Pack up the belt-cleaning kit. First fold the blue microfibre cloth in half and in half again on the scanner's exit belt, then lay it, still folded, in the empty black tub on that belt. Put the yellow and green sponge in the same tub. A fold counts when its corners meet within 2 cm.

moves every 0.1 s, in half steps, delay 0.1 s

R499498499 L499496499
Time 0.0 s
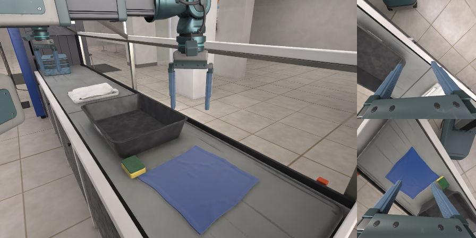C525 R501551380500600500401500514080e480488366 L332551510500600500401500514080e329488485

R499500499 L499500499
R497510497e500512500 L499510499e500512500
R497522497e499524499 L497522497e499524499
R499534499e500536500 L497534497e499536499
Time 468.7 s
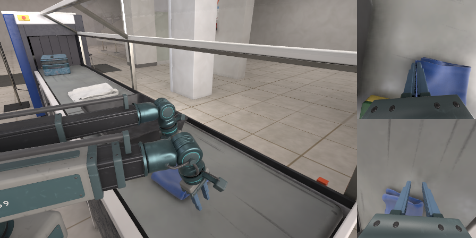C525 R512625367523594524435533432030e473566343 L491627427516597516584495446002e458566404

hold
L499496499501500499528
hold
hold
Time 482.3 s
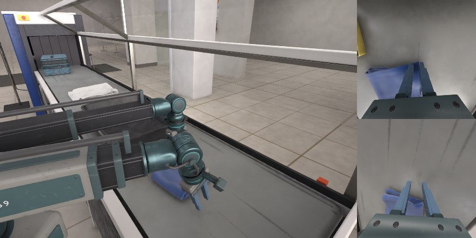C525 R512625367523594524435533432030e473566343 L492628428503600497570500571007e468566417

L499496499500500500497
hold
L499496499500500500497
hold
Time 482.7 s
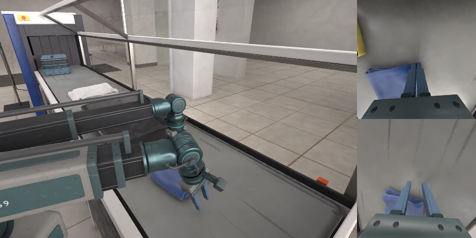C525 R512625367523594524435533432030e473566343 L492628428503600497570500571002e468566417

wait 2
L497496497
L495496497
L492496494
L491496492
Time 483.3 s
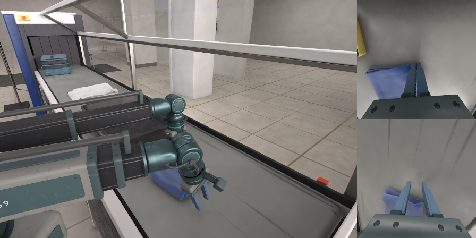C525 R512625367523594524435533432030e473566343 L491628428503600498570500571002e468566416

L493496493
L496496496
L497496497
hold
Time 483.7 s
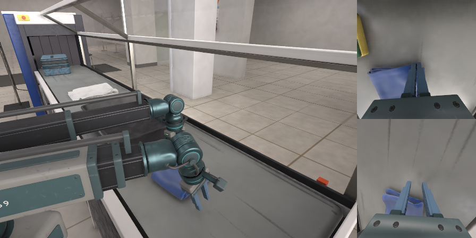C525 R512625367523594524435533432030e473566343 L490628427503600498570500571002e467566415

hold
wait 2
L499496499510500491500
L499492499522500483500
L497488497527500479500
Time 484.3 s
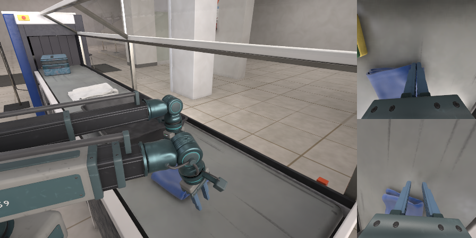C525 R512625367523594524435533432030e473566343 L490628427509600505570490571002e463566411

L500484497525498480500
L500484497521498484500
L499486499513500488500
L497490500507500493500
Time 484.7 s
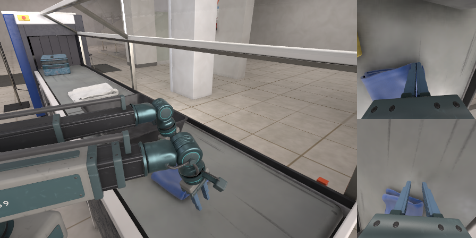C525 R512625367523594524435533432030e473566343 L490626426520596520567472569002e455566402

hold
hold
L506496492501500499500
L512494484503500497500
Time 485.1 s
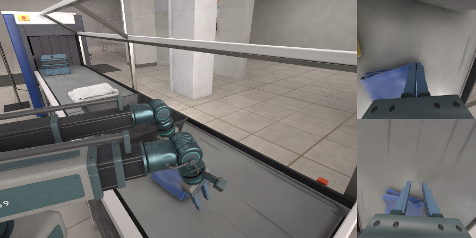C525 R512625367523594524435533432030e474566343 L490626426521596521567470568002e455566401

L516494478503500497500
L513494481503500497500
L506494489
hold
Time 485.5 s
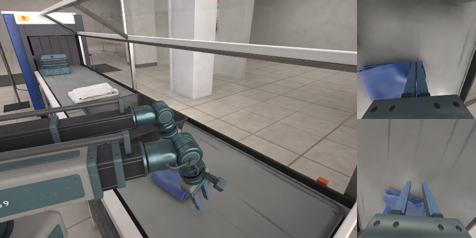C525 R512625367523594524435533432030e474566343 L493625422522595523566468568001e457566397

hold
L485500510496500504500
L475504523491500508500
L475504523491500508500
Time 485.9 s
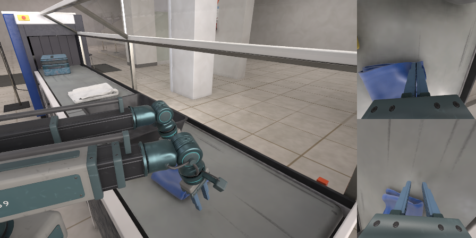C525 R512625367523594524435533432030e473566343 L492626424521595521567470568001e456566397

L482502513494502505500
L490498506497500503500
L496498504499500501500
hold
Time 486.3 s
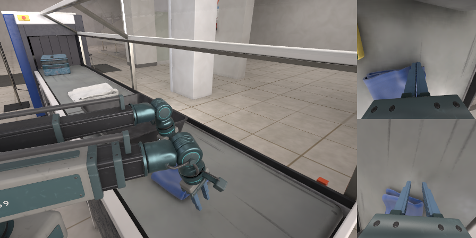C525 R512625367523594524435533432030e473566343 L489627426517597517568476569001e456566403

hold
L499496499500500500528
hold
hold
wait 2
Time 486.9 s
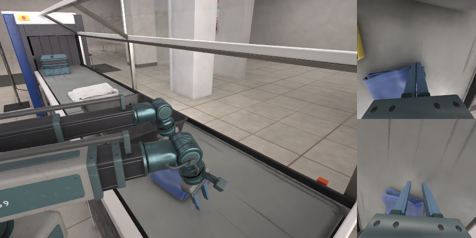C525 R512625367523594524435533432030e473566343 L489627427517597517568476569014e456566404

L497496500
hold
hold
hold
L506492500502500490500
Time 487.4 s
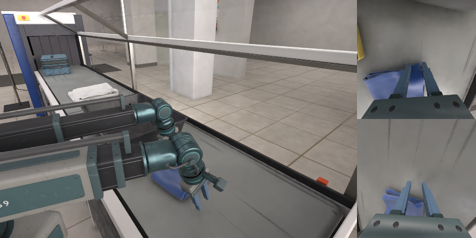C525 R512625367523594524435533432030e473566343 L489627427517597517568476569029e456566404

L512486505503502479500
L515480505504502475500
L514480507503502476500
L514482504501502480500
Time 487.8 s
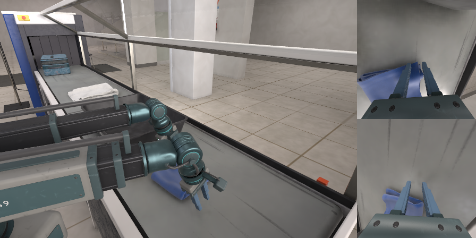C525 R512625367523594524435533432030e473566343 L492624428531593519565465568029e451566403

L508486503501500486500
L503490500502500493500
hold
hold
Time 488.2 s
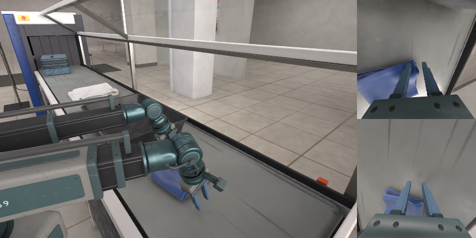C525 R512625367523594524435533432030e474566343 L493622428538590519562460567029e447566404

L509482492508500488504
L519470483513500478500
L527484471504500489500
L530508468490500506500
